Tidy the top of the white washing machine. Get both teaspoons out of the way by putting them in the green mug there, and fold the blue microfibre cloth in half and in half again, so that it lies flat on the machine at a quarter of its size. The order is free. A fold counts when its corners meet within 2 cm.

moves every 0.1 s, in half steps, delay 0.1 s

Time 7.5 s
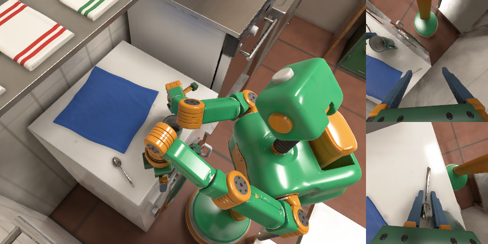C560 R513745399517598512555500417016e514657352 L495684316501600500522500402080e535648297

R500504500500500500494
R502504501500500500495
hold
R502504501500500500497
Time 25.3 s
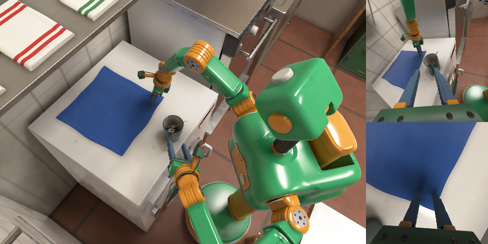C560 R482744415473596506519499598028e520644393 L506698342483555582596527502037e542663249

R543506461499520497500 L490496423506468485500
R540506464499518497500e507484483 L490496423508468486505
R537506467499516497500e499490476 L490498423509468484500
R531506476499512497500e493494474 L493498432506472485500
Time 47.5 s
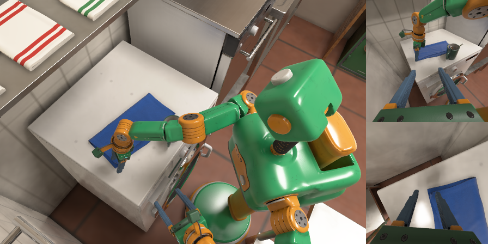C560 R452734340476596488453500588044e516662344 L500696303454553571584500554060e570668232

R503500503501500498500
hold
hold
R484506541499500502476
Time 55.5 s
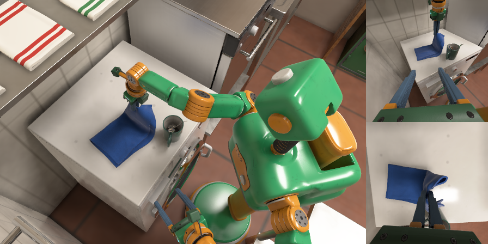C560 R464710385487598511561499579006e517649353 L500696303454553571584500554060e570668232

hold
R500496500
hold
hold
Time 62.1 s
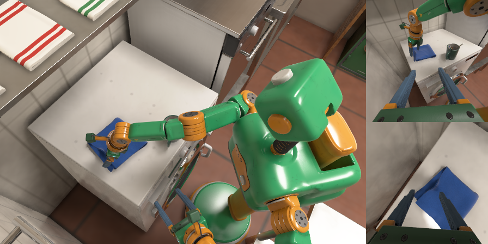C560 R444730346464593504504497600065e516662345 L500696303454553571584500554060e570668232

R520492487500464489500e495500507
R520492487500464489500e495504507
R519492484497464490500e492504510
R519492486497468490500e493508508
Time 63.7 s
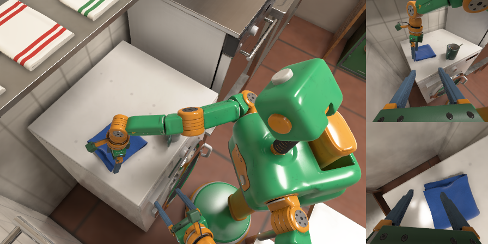C560 R450727340477597490461500592071e515660347 L500696303454553571584500554060e570668232

R497510544501536498500
R497510544501536498496
R498510542501536498500
R498508542501534498496
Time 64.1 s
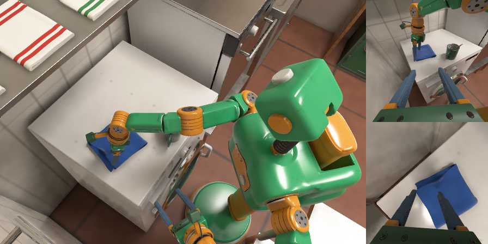C560 R449730348476597495484501599057e514661348 L500696303454553571584500554060e570668232

R500508543501534498500
R498508542501536498495
R498508542503536499500
R498510542503534499496
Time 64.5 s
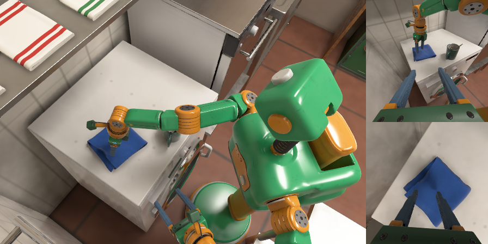C560 R448732358478598502514501599048e512664351 L500696303454553571584500554060e570668232

R498510542501534498500
R500512539501532498500
R501524524500520500500
R503536510500508500500
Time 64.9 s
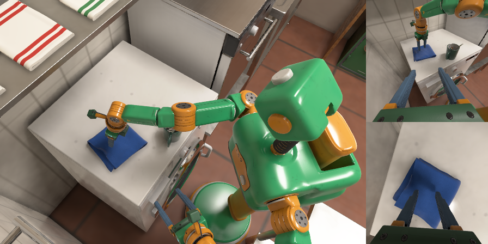C560 R448734366481598508536500593044e510668355 L500696303454553571584500554060e570668232

R504536501
R505526504
R516512524
R530504549
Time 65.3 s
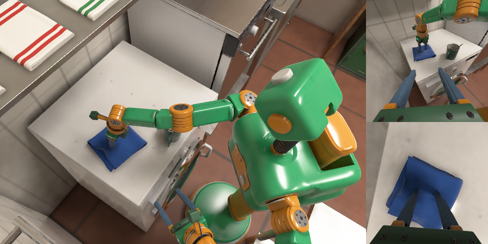C560 R448741367481598508538500592044e509671355 L500696303454553571584500554060e570668232

R536502560
R537504562
R537504564
R535502564 L501500503
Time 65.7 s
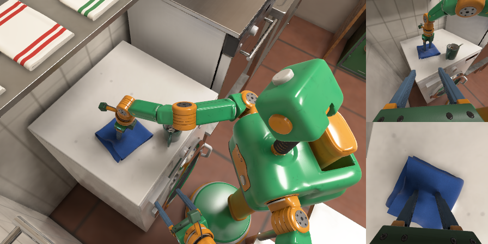C560 R455741379480598507538501593044e510663355 L500696303454553571584500554060e570668232

R536502562
R536502562
R536502562e497492518
R536502562e496500516
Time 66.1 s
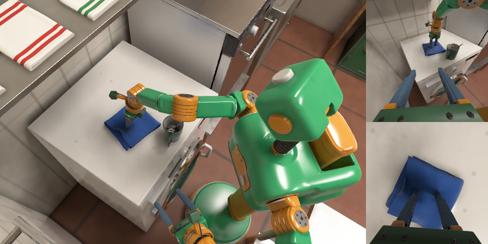C560 R461741390480598507538501593044e510659359 L500696303454553571584500554060e570668232

R536502562
R533500556501500498503
R524488538503500499503
R507476514504502500504
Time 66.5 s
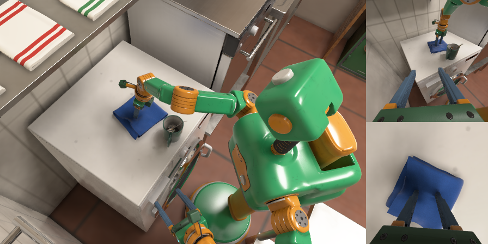C560 R468741402481598507538501593046e510658364 L500696303454553571584500554060e570668232

R484474485513510501500
R466476467521518502508
R457478457525524503500
R457478457524524505505
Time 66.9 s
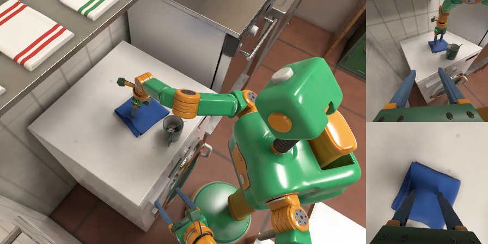C560 R465736401481597517544493589055e511659357 L500696304454553571584500554060e570668232

R457478457524524505500
R460478460524522505500
R477486476516514504500
hold
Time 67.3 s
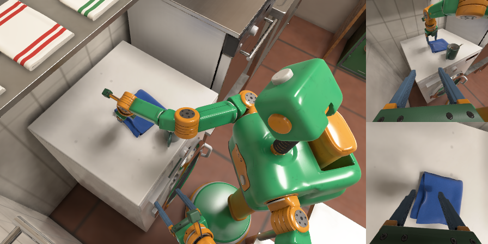C560 R455731391484591538559478577060e512668349 L500696303454553571584500554060e570668232

R501500503
hold
R501504503497500501489
R500526506
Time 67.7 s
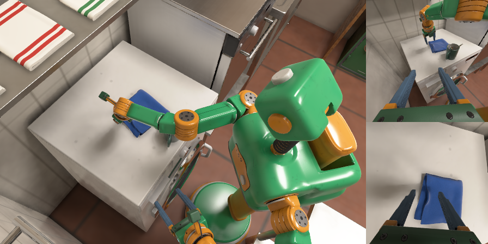C560 R454730390484590540561477576058e512669349 L500696303454553571584500554060e570668232

R499552508500500500500
R499556508
R500546506
R503526503
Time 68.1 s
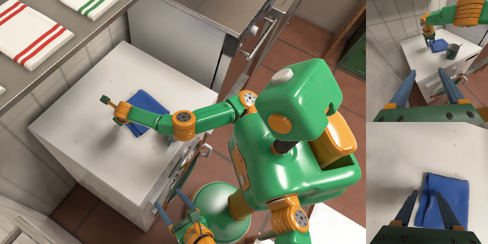C560 R454739391485590540561477575049e511674351 L500696303454553571584500554060e570668232

R504508501
hold
hold
R507504505500500500487
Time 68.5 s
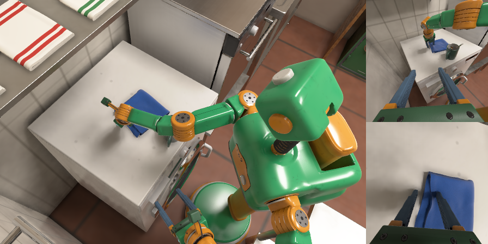C560 R453742392484590540562478575049e510676351 L501696303454553571584500554060e570668232

R509502510500500500475
R512500513
R513498512499500497490
R512498513499500497490
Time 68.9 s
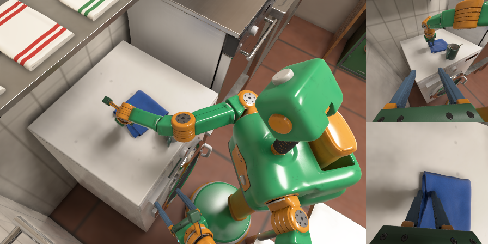C560 R455742393484590540562477575016e511675350 L500696303454553571584500554060e570668232

R512500513500500500492
R512498513500500500493
R510498513
R507500509
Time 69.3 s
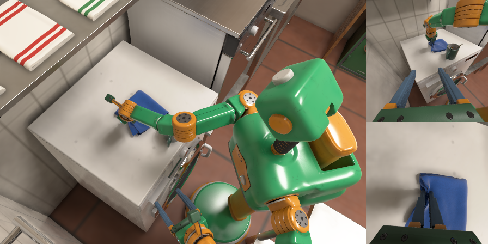C560 R457741395484590540561477576008e511673350 L500696303454553571584500554060e570668232

hold
hold
hold
hold
hold
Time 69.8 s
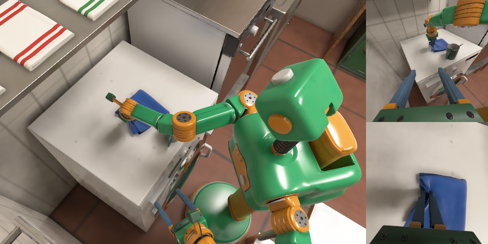C560 R457741396484590540561477576008e511673350 L500696303454553571584500554060e570668232

hold
R514464514497502503500
R524426527494504504500
R533412535494506504500
R541416542494506504500
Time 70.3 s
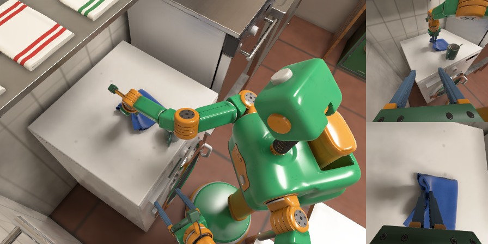C560 R460731399483591538563481575008e512667349 L500696303454553571584500554060e570668232

R548428552491506505500
R552440558491506505500
R559454567492506503500e512444535
R564468571494506504500
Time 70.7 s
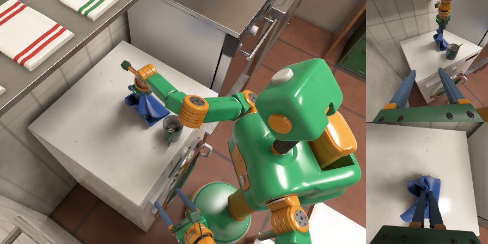C560 R470717410480592533567488574008e516654351 L500696303454553571584500554060e570668232

R568482572494506504500
R568494572495506502500
R568510572495506502500
R566522572495504502500
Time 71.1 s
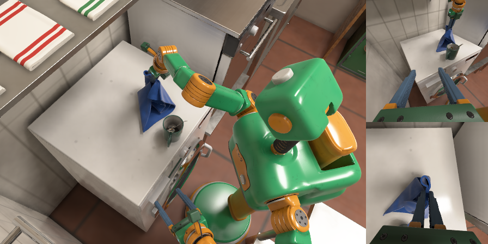C560 R484714425478593528569495572008e518644362 L500696303454553571584500554060e570668232

R563536568495504502500
R561548563497504503500
R555558556499504502500
R548562547500504500500
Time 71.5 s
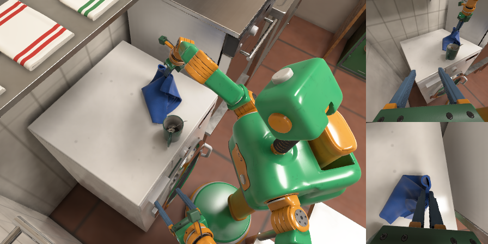C560 R497723439476594525571500570008e520640378 L500696304454553571584500554060e570668232

R536562538500502500500
R529558529e514516566
R524554525
R522548520500502500514
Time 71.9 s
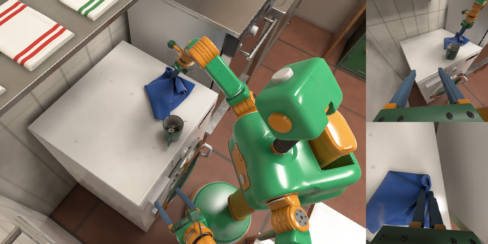C560 R504736446476594524572500570008e522643394 L500696304454553571584500554060e570668232

R519530516
R516510513502500501524
R514500512
R514500512500500500514
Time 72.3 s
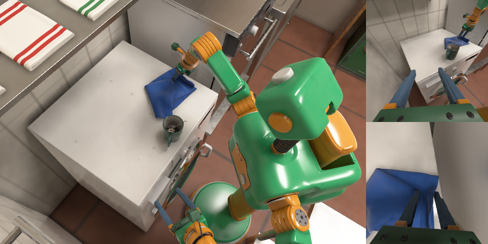C560 R508742450476594524572501569038e525646402 L500696304454553571584500554060e570668232

R514500512
R513492512501500498504
R509456506
R506424500502500501500
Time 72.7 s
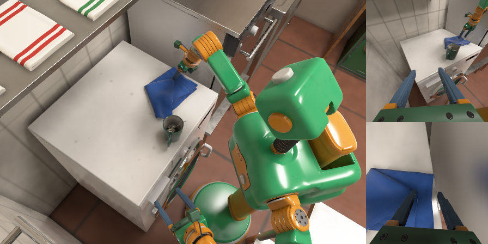C560 R510740452477594524572500569056e526646403 L500696304454553571584500554060e570668232

R503440497
hold
R502498501
hold
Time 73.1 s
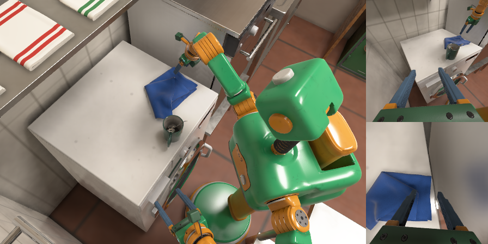C560 R510730452476594525572500569056e525642397 L500696303454553571584500554060e570668232

hold
hold
R501498496
R500496496
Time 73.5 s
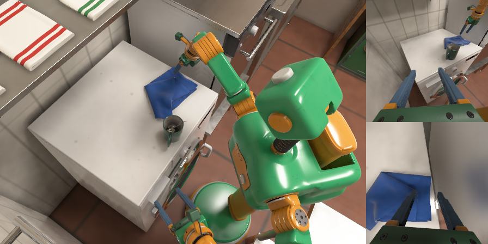C560 R510731452476594525572500569056e525642397 L500696304454553571584500554060e570668232

hold
hold
R503500499
hold
R494500487498500499496
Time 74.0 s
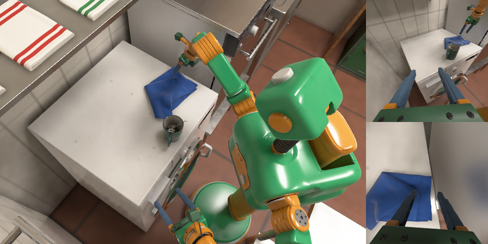C560 R510730452476594525572500569056e525641397 L500696304454553571584500554060e570668232

R474504462497498497500
R459508441496498494496
R453508429496498494500
R451508429493496495496
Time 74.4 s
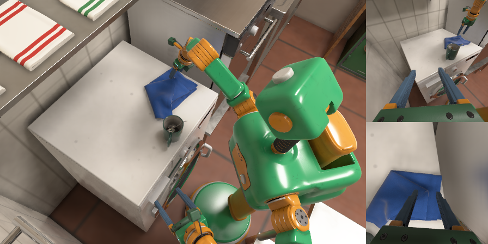C560 R503731443479595523571499570048e521642391 L500696304454553571584500554060e570668232

R453508429493496495500
R463516442493496495500
R481532467
R496540490
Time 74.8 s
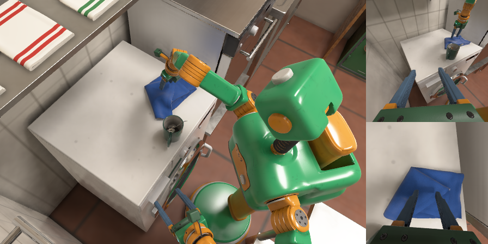C560 R494734430482597519570499572044e516645379 L500696303454553571584500554060e570668232

R502534501
R494522498
R472510489
R451502483
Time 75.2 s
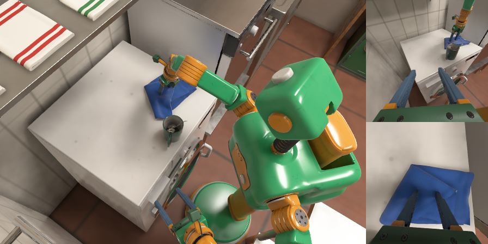C560 R492741430482597518570500572044e514649382 L500696304454553571584500554060e570668232

R442502479
R441502481
R443502481499500502500
R454494486499500502503
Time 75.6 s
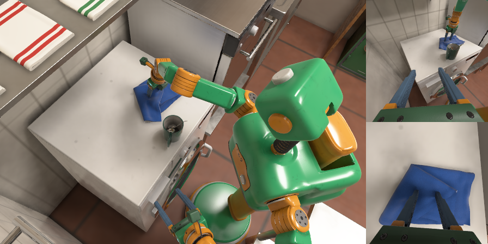C560 R480741426482597519570499572044e510655376 L500696303454553571584500554060e570668232

R475472492499500502503
R505458504499500502507
R546458520
R575464532501500503508
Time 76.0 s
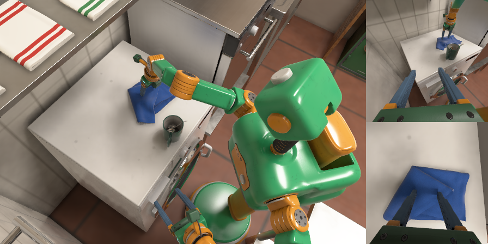C560 R476735425482597518570499572053e510655374 L500696303454553571584500554060e570668232

R589468536
R578474531
R543486515499500497500
hold
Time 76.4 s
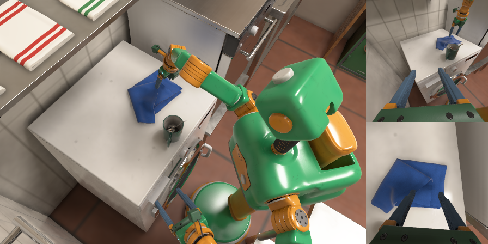C560 R492729432480596518570501572061e516645378 L501696304454553571584500554060e570668232

hold
hold
R509520504499500502487
R512540507497500503477
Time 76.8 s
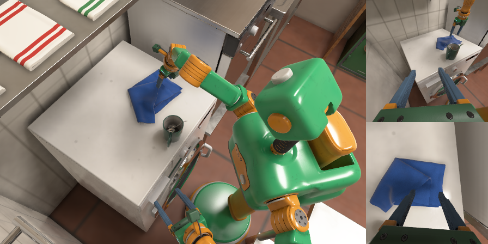C560 R493730432481597518570501572061e516644380 L500696303454553571584500554060e570668232

R512544507497500503500
R509540506499500502474
R506534502499500502500
R504528500
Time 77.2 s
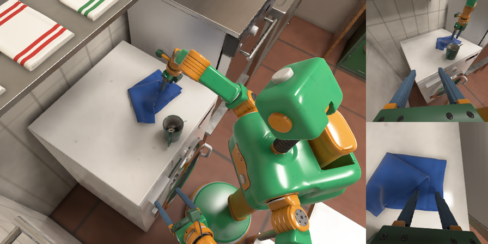C560 R495739433480597516570503572035e516647386 L500696304454553571584500554060e570668232

R504516500
hold
hold
hold
R499500497500500500490
